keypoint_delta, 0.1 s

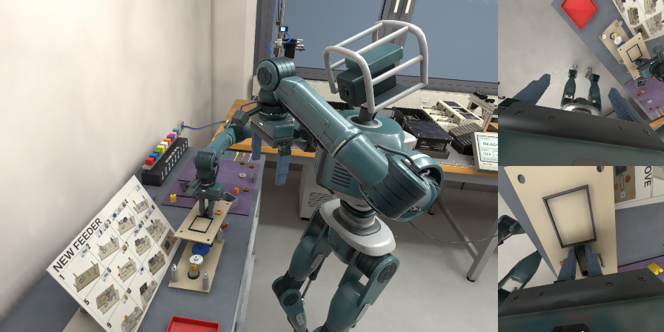R -116 702 917, 1 100 0, -97 0 24, 19. L 61 348 634, 0 100 0, -41 0 91, 110. Base. Camera 824, 3 48 88, 100 -5 0

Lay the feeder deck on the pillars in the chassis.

R498500453482500503518500492 L500500500501500500501501500 B500500500
